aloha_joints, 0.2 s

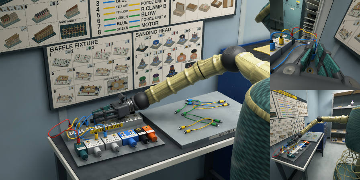R joints 94 23 52 70 47 -41 49, 951 67 87, 24 96 -12, 97 -24 -1, 12. Torso joints 535. Base. Camera -415 922 931, 72 -57 -41, -63 -78 -2
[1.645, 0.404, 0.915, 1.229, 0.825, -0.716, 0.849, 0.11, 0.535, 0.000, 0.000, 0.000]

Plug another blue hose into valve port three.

[1.650, 0.407, 0.914, 1.233, 0.825, -0.714, 0.849, 0.00, 0.535, 0.000, 0.000, 0.000]
